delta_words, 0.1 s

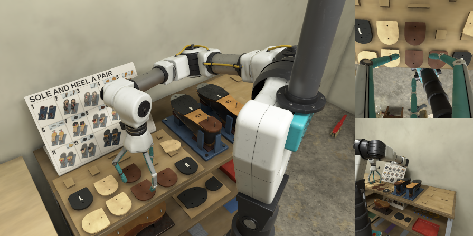R -116 740 620, 0 100 0, 99 0 15, 96, tips 0 -54 200, 47 27 199, -47 27 200. Base. Camera 823, 0 62 78, 100 0 0

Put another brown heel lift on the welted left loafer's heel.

R down 5 open 1t500500500i500500500m500500500 B500500500
